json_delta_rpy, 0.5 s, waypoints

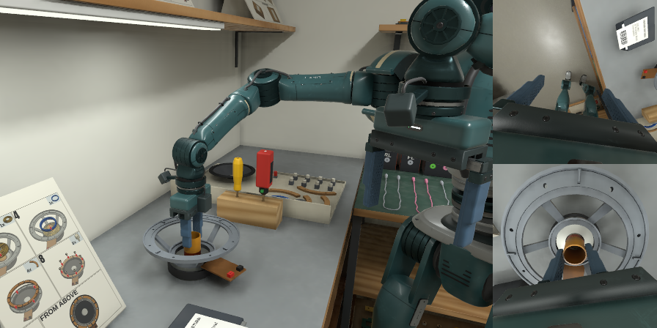R 505 -386 83, 0 0 -100, -82 -57 0, 39. L 457 120 335, 0 0 -100, 0 -100 0, 110. Base. Camera 852 353 524, -53 -79 -30, -83 55 2

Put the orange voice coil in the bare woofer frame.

{"right": {"position": {"x": 0.0, "y": -0.2, "z": -6.0}, "rotation": {"roll": 0.1, "pitch": -0.3, "yaw": 0.4}, "grip": 0.32}, "left": {"position": {"x": 0.0, "y": 0.1, "z": 0.1}}}
